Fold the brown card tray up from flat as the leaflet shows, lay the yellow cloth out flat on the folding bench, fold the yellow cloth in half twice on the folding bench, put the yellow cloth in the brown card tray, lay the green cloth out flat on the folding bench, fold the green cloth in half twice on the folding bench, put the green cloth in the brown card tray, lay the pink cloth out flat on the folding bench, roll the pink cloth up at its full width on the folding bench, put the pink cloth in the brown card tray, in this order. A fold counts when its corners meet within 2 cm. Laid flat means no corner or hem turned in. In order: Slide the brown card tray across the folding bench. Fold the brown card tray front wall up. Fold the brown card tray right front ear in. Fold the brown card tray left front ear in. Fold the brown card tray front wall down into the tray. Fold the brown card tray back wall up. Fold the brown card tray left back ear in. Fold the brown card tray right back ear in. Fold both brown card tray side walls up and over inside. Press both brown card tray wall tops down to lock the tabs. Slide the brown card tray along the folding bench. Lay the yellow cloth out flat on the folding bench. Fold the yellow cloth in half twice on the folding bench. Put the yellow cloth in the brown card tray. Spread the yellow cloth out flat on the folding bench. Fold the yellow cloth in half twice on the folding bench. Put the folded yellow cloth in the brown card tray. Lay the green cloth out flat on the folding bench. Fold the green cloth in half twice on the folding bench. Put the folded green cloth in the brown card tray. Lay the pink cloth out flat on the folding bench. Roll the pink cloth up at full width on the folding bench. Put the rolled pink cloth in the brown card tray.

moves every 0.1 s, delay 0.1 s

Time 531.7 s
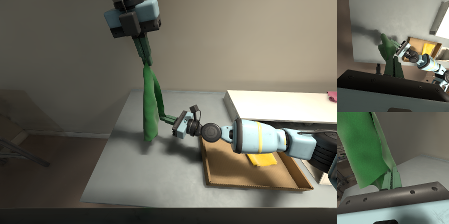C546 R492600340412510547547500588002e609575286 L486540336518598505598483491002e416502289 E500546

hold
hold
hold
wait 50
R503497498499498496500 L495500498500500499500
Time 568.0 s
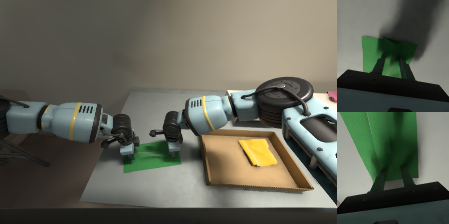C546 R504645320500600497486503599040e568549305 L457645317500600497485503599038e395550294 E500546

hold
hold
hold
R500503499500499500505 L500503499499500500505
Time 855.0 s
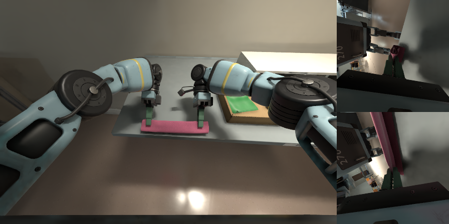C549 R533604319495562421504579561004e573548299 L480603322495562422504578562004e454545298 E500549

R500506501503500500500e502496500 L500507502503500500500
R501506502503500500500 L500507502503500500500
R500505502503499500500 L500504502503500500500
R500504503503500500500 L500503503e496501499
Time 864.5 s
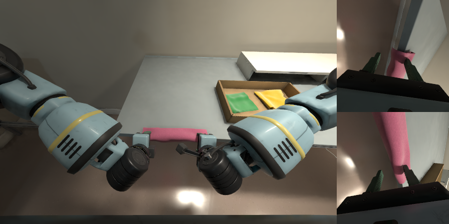C549 R531614309504572570504430571050e592537294 L480615310505572570505430572060e420529296 E500549

R500498508509500500493 L501495511510500499488e506505502
R501499509511500499500 L501497511511500499500
R500496509511500499492e489504503 L501495510511500499492
R500496506507500500500e492499502 L500495507508500500500
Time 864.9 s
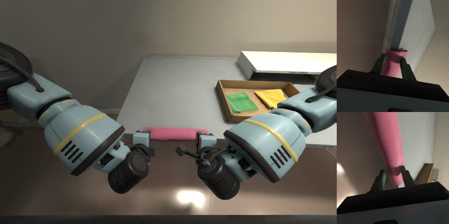C549 R531612312505560579504420560035e589539295 L480612314505561579504421561035e422531297 E500549

R501497504504500500494e497499501 L500496504504500500494
R501496501 L500496501
R500494500501500500497 L500494500500500500497
R500496500 L500497499
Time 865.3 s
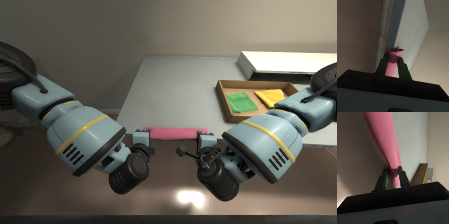C549 R532610313505556583504417556026e587538296 L480610316506556583503417556024e423531297 E500549

R500497500500500500497 L500498499500500500497
R500498500 L500498500
R500498501 L500498501
hold
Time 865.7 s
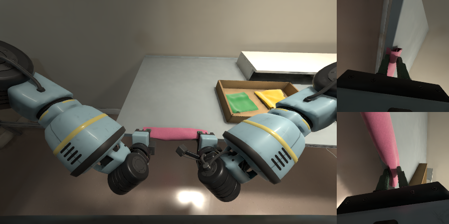C549 R532609313505556583503417556023e588537296 L480609316506556583504417556021e423530297 E500549

L500500500
hold
L500500500500500500505
R500500501500501500490 L500500500500500500493
R500501500500501500490 L500501499
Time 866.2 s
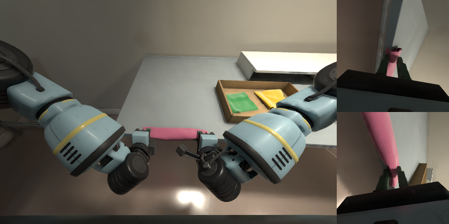C549 R532609313505556583504417556023e588537296 L480609316506556583504417556026e423530297 E500549

R500502499500500500490 L500502499500500500489
R500502500499500500496 L499502498499500500500
R500502498498500500494 L499502498498500500500
R500501498 L500501499498500500500
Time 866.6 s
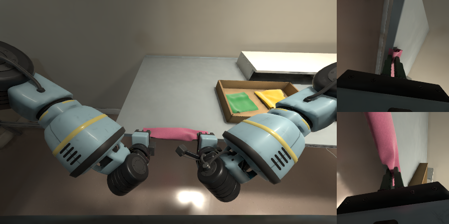C549 R532609313505557582504418557006e588537296 L480609315506557582504418557009e423530297 E500549

R500501498498500500500 L500500499498500500500
hold
hold
R501501499499500500490
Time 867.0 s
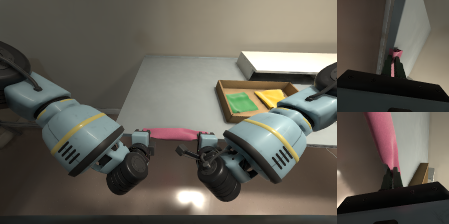C549 R532609312505558581504419558006e588537295 L480609314506559581504419558009e422530297 E500549

hold
R500502499
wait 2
R501497499498499500500 L500495500498500501500
R501492499496499500500 L500491500497500501500
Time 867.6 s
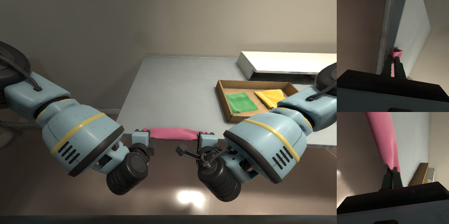C549 R532609312505558581504419558005e588537295 L480609314506559581504419558009e422530297 E500549

R500490499496500500500 L500489500496500500495
R500489500496501500500 L499489500496500500500
R501488502494500500500 L499487502494500500500e492481493
R501486503491500500500 L500486503491500501500
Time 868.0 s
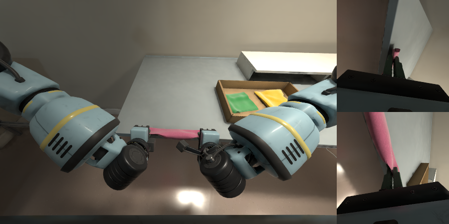C549 R532605312505563578504422563005e591533294 L480605314505563578504422563005e419524295 E500549

R501485503490500501500e513478490 L500485504490499501500
R501485503490500501500 L499486504490500500500
R501485504490500500500 L499485504490500500500
R500485505490500500500 L499485504490500501500
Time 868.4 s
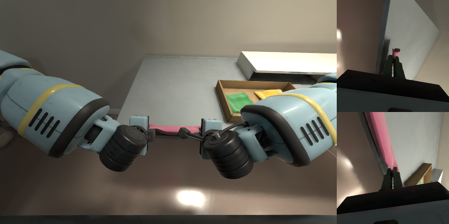C549 R532599313504573568504432573004e597524290 L479598316505573568505432573005e414515291 E500549

R501487506490500501500 L500486505490500501500
R501489507489500501500 L500486506489500501500e490493494
R501489508489501501500 L500486506489500501500e488500496
R500489509489501501500 L500486506489500501500e491500496
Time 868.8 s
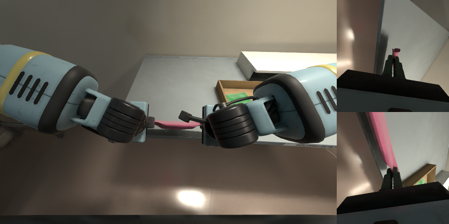C549 R532594316503583555505444583004e602519286 L479592318503583555506444583005e409510288 E500549

R501489508488500500500 L500487506488500501500e495497496
R501488508489500500500 L500486506489500500500e498494497
R501488508489500501500 L500486506489499500500e499496498
R501490508489500501500 L499488506489500501500
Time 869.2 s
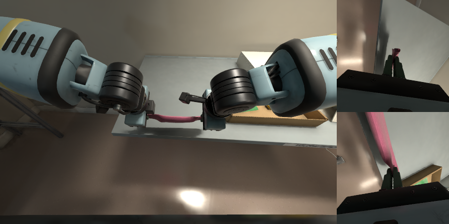C549 R532589319503591540506460591004e603516284 L480586321503591540506460591005e407509286 E500549

R501494505 L500493504493500501500
R500497501498500500500 L500497502
hold
hold
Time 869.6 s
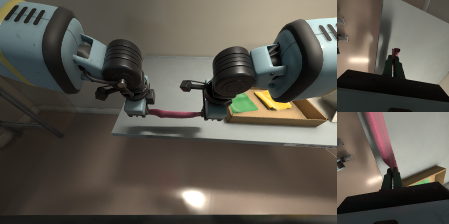C549 R533585321502595531506469595004e604515283 L480583323502595530506470595005e407509286 E500549

hold
hold
hold
B500497500
B501494500
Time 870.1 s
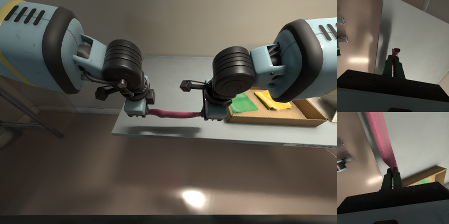C549 R533585321502595531506469595004e604515283 L480583323502595531506469595005e407509286 E500549

B502491500
B502488500
B502485500
B502482500
